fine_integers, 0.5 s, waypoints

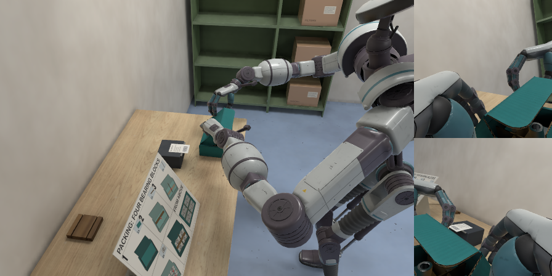R 649 -271 121, 13 54 -83, 80 44 41, 41, tips 22 27 153, 29 88 154, 6 88 154. L 651 -82 123, 7 -54 -84, -76 52 -40, 39, tips 21 -29 153, 30 -88 154, 6 -87 154. Base. Camera 493 1080 1018, 13 -78 -61, -99 -16 -1
64869,-27114,12070,-13584,-25398,-8410,4059,2208,2728,15334,2948,8818,15438,554,8837,15442,65058,-8209,12340,12185,-25760,8094,3867,2100,-2869,15272,2977,-8814,15440,562,-8737,15413,0,0,0

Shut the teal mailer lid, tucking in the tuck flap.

64454,-27091,10889,-13527,-25848,-8975,4021,2272,2781,15239,2943,8881,15434,556,8788,15513,64655,-8198,10960,12220,-26162,8724,3566,2225,-3022,15263,2991,-8645,15456,564,-8705,15412,-6,-10,-2
